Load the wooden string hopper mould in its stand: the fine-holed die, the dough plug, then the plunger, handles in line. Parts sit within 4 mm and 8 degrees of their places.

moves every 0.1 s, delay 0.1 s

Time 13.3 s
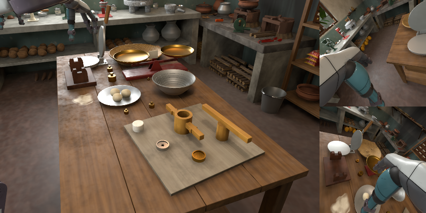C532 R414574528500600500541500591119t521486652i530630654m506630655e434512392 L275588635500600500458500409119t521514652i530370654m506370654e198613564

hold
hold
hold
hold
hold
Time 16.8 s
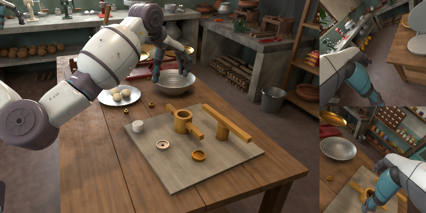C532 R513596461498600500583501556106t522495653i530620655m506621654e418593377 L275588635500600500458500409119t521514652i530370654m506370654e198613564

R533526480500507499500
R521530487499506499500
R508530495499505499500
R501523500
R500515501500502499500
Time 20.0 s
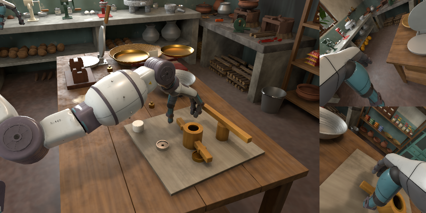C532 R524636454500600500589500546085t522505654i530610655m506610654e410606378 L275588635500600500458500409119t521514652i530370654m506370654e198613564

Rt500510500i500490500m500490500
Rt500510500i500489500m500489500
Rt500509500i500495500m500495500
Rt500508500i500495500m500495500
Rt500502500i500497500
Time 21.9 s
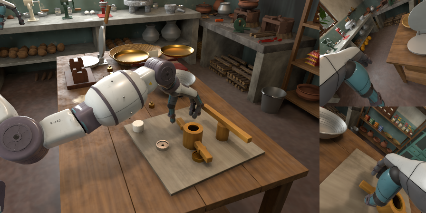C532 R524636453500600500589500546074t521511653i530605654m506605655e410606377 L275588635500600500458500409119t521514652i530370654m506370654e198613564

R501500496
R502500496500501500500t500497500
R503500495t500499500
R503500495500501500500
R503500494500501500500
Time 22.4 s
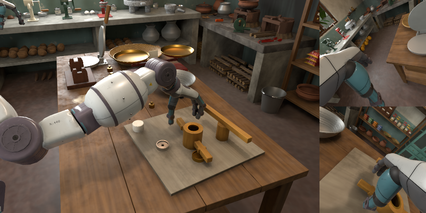C532 R525636451500600500589500545093t521501653i530615654m506615655e410606377 L275588635500600500458500409119t521514652i530370654m506370654e198613564

R503500492
R503500491500502500500
R503501490
R503501489500502500500
R504501488500502500500
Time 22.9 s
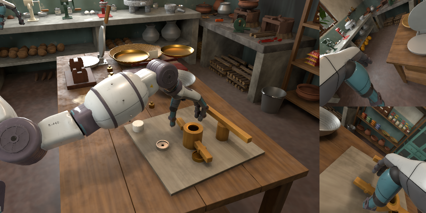C532 R527636447500600500590500543093t521501653i530615654m506615655e410606376 L275588635500600500458500409119t521514652i530370654m506370654e198613564

R505501486500503500500
R505501484500503500500
R504501482500503500500
R504501482500503500500
R504500482
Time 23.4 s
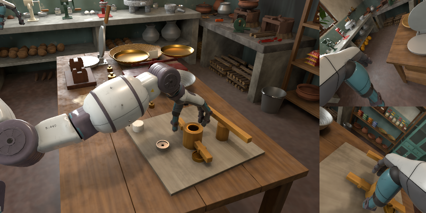C532 R529636439500600500592500538093t521501653i530615654m506615655e408606375 L275588635500600500458500409119t521514652i530370654m506370654e198613564

R503501484500502500500
R503501487500502500500
R502501492
R502500496499501500500
hold
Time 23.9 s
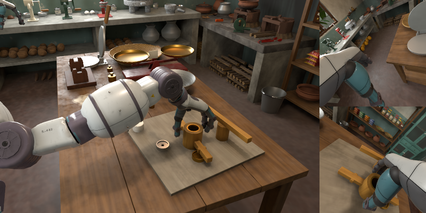C532 R531637432500600501594500535093t521501653i530615654m506615655e407607373 L275588635500600500458500409119t521514652i530370654m506370654e198613564

hold
hold
Rt500503500i500496500m500497500
Rt500507500i500492500m500493500
Rt500510500i500490500m500490500
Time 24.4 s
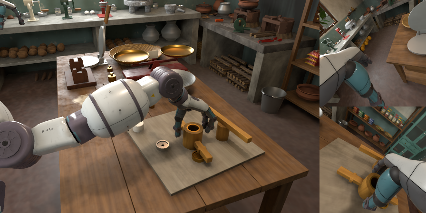C532 R531637432500600500594500535090t521503653i530612654m506613655e407606373 L275588635500600500458500409119t521514652i530370654m506370654e198613564

Rt500511500i500490500m500489500
Rt500511500i500490500m500489500
Rt500510500i500489500m500489500
Rt500499500i501500500m500500499
Rt500510499i500495500m500498499
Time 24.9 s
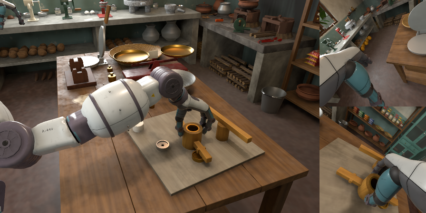C532 R531637432500600500594500535065t522514654i530599655m506599655e407606373 L275588635500600500458500409119t521514652i530370654m506370654e198613564

Rt501523497i500488498m500495498
Rt502531495i499482497m500491498
Ri499482497m500490498
Rt502532494i499479497m501487498
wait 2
R500496500 L502500498t500497501i500503501m500503500e497498501
R500493500 L504499497499500498500t500496501i500505501m500505500e494495502
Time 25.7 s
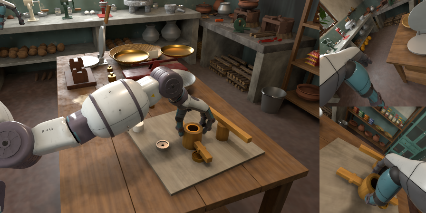C532 R531637432500600500594500535063t521516653i530599654m506600654e407606373 L275588635500600500458500409119t521514652i530370654m506370654e198613564

R500486500 L507499494498501497500t500496501m500505500e490493503
R500480500 L510500491497501496500t500496501i500505500m500505500e488491503
R500473500 L515501488496501495500t500498500i500501500m500501500e490493502
R499469500 L518500485496502493500t500492502i500504501m500502500e497498500
R499465499 L522501482495502492500t500499500i500501500e496498500
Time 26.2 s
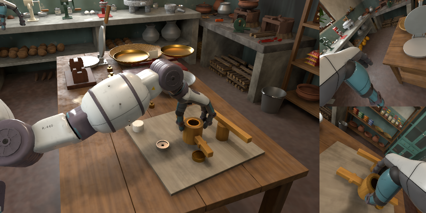C532 R531629432500600500594500535063t521516653i530599654m506600654e409604372 L280587631505600496458499409110t522508653i530378655m506376654e194609565

R499460499 L524502480494502491500t500499500m500501500e499500499
R497458502 L525501478493502491500t500493501i500504501m500503500e507506498
R494460505501500501500 L526501477493502491500t500501499i500500499m500502500
R487465509505499503500 L527501477493502491500t499500500i500501500m500501500
R480469513509497506500 L526501478493502490500t500495500i500504500m500503500
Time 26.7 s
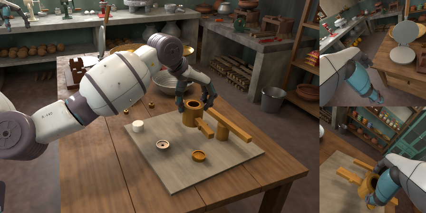C532 R530609432500600501594500534063t521516653i530598654m506600654e413597372 L293588620519597485454496411101t522501654i530381655m506379654e196611564

R474479517510497507500e499503501 L526502479493502490500t500501499i500499500m499500500
R471484520511497507500 L526501479494502491500t500503499m500499500
R468490521511497508500 L525501479494502491500
R467492522512497508500 L524499478494502491500
R467495522512497508500 L524499478493502491500i500499500
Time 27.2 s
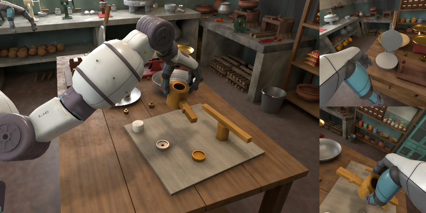C532 R516598442489598518592503539063t521516653i530598654m506600654e412600373 L308588608534590474450494414104t521504653i530380655m506379654e205620560

R468496522512497508500 L524501478493502491500
R468497522512497508500 L525503478493502491500
R466498522512497508500 L525502477494503491500
R465498522511497508500 L525502478494503491500
R465497521511497508500 L525501479494502491500
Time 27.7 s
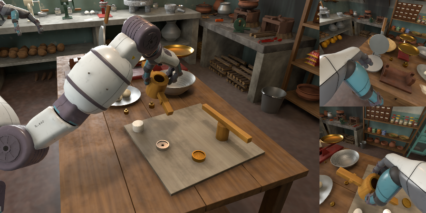C532 R498596454476590537589506545063t521516653i530598654m506600654e407611377 L321588596547580462445492417106t521505653i530379655m506379654e215628554

R466497522512497508500 L525500480493502491500
R466498522512497508500 L526500478493502490500e523517480
R467499523512497508500t504532494 L527501478493502490500e523517478
R468498524512497508500 L527501479494502491500e522516479
R468499524512497508500 L525502479494502491500
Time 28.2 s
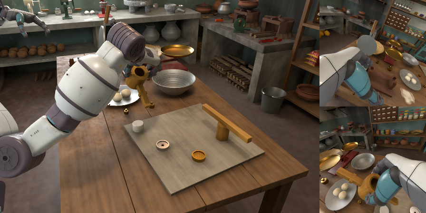C532 R479594466463577552586508551063t521516653i530598654m506600654e399622382 L335588584557566451440492420106t521505653i530379655m506379654e226636545

R467499522512497508500 L524502478494502491500
R466500522512497508500 L524502477493502491500e503510485
R466499522511497508500 L525501476493502491500e496507489
R467498523511497507500 L524502477493501491500e492505493
R468498522512497507500 L526501478494501490500e496506492
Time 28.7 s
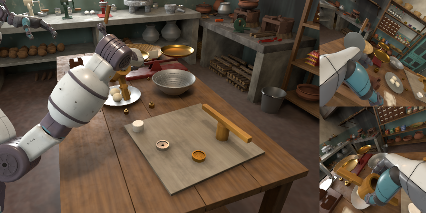C532 R461593479451559564582508556063t522516653i530599654m506600654e389634391 L349588572564550442436493423106t521505653i530379655m506379654e231642537

R468500521512497508500 L528501479494502490500e496504495
R468500521512497508500 L530501478493502491500e501503494
R468500522511497507500 L529502479493502491500e500502496
R468498523511497507500 L528502479493502490500e502504493
R467498524512497507500 L527502479493501490500e500503496
